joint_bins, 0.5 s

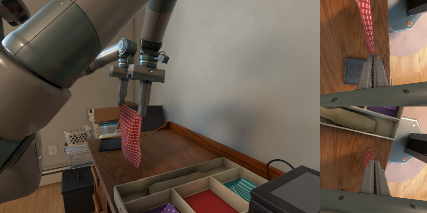R joints 140 9 -121 105 -34 68 -23, 453 15 277, -14 0 -99, -99 0 14, 2. L joints 113 48 -86 118 121 -103 -17, 452 237 276, -14 0 -99, -99 1 14, 2. Torso joints 580. Base. Camera 158 -584 423, 52 84 -18, 85 -52 2

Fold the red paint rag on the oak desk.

125 128 126 131 125 123 129 1 124 130 127 130 124 130 127 0 128 128 128 128
